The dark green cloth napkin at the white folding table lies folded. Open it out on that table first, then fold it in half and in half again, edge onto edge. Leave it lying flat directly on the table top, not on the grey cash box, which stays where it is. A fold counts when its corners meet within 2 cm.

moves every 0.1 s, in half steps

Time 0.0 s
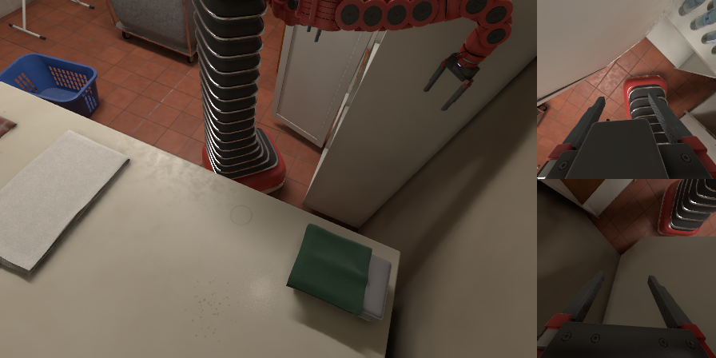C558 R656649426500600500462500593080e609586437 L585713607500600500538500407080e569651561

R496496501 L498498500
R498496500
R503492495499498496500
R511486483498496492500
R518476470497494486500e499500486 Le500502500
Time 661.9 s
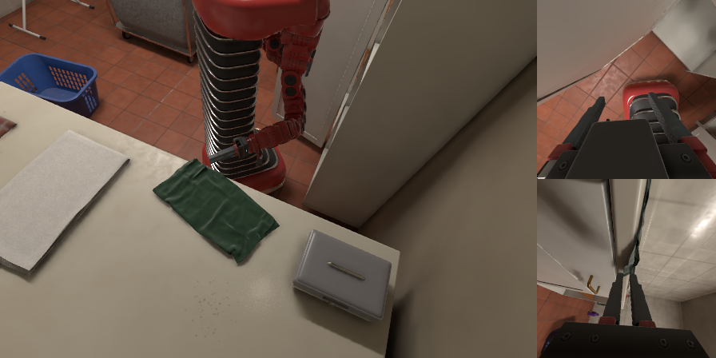C558 R472715397411511456493401489019e556733462 L585768607500600500538500407080e569704561

R498498500500500500532
hold
hold
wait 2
R488500502491492508500
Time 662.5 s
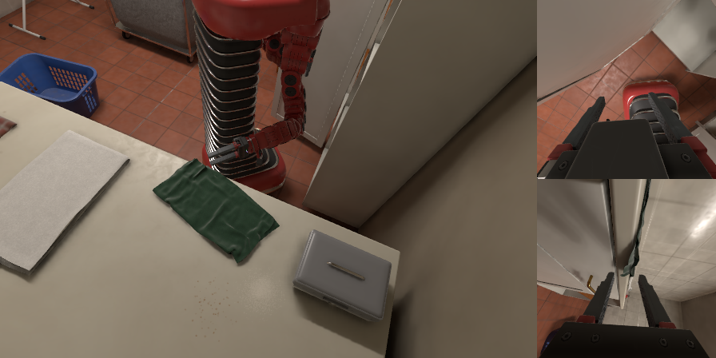C558 R472715397411511456493401489044e556733462 L585768607500600500538500407080e569704561

R480500504483486516500
R475502507474478524500
R475504507471476529500
R475502507470474531500e472544561
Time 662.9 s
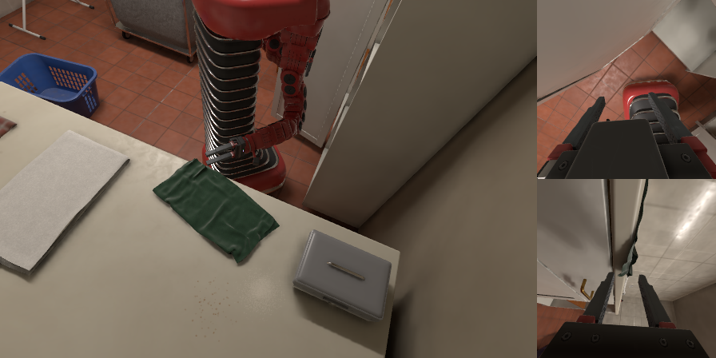C558 R469715397413500450502400497044e554738469 L585768607500600500538500407080e569704561

R478504503472472530500
R478508494478474523500
R473510487487480515500
R470508482493486508500
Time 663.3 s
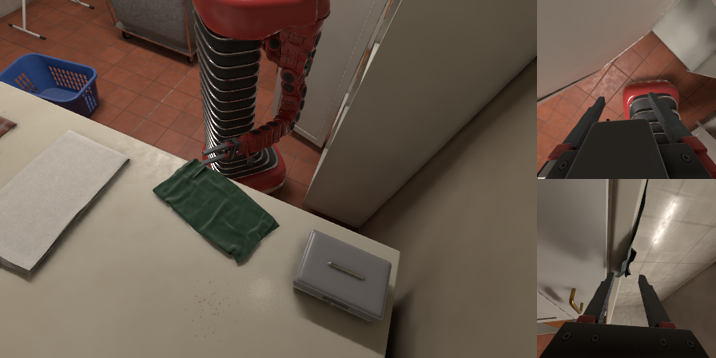C558 R465715397422478441517402513044e546744477 L585768607500600500538500407080e569704561

R466500483
R475500487
R484502491
R493504497500500500500
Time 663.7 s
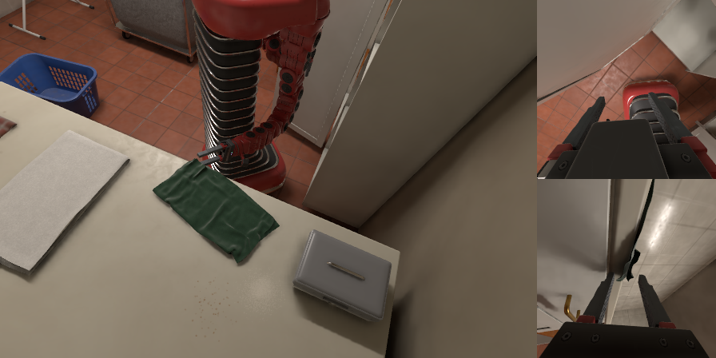C558 R461715395424476439518403515044e540745476 L585768607500600500538500407080e569704561

R496502499
hold
hold
hold
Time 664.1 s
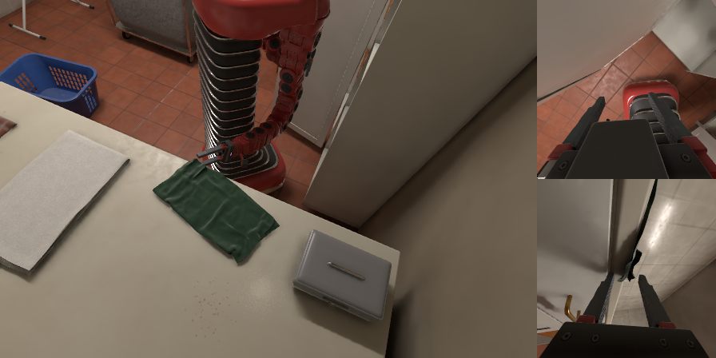C558 R461715395424476439519403515044e539745476 L585768607500600500538500407080e569704561

R500494500e505498495
R502488498502502498500e512494489
R503482495504502497500e515490483
R503480495504502497500e514488481
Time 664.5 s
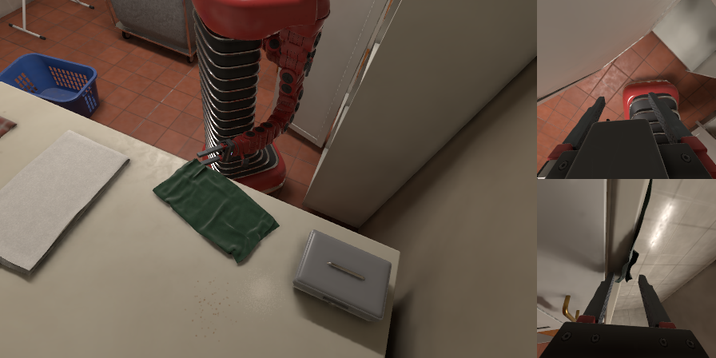C558 R462714395424477440518403514044e540744475 L585768607500600500538500407080e569704561

R499480496504502497500
R494478499504502497500
R490478502503502495500
R490478502503500495500
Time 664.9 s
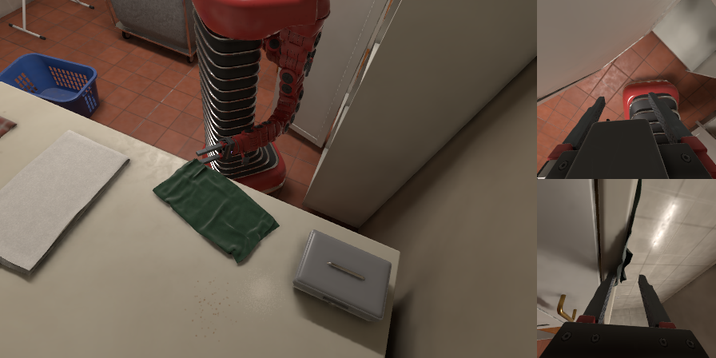C558 R461711395423480440516402512044e541743473 L585768607500600500538500407080e569704561

R494484499
hold
hold
hold
hold
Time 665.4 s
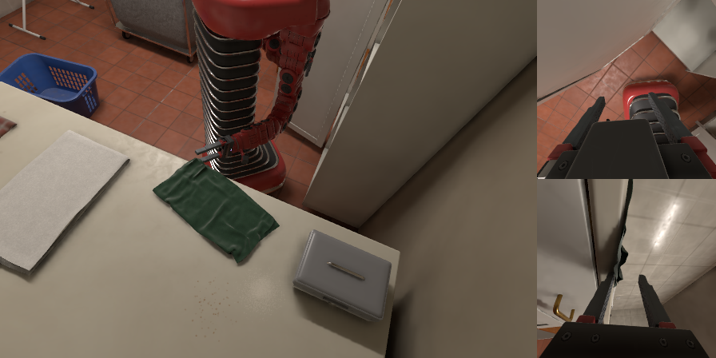C558 R461709394423481439515402512044e538742474 L585768607500600500538500407080e569704561

hold
R498502498500500500486
R498506498
R496510499
R496510501
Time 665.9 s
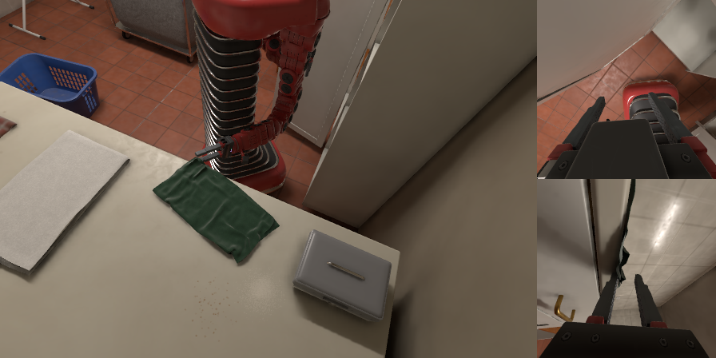C558 R461710394423481440515402512030e539742473 L585768607500600500538500407080e569704561

hold
hold
hold
hold
R498502498500500500485
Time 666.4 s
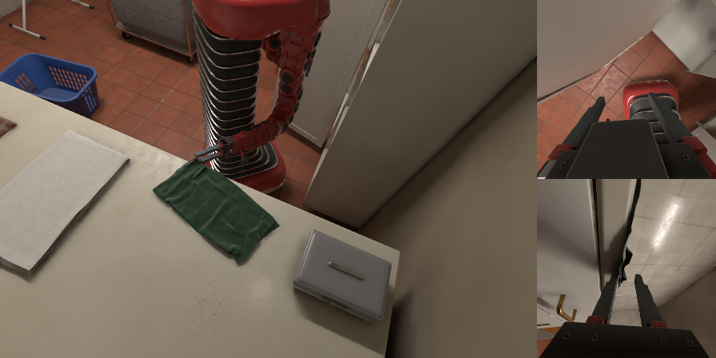C558 R460711394423481440515402512030e539742473 L585768607500600500538500407080e569704561

R498506498
R496508499
R495510497
hold
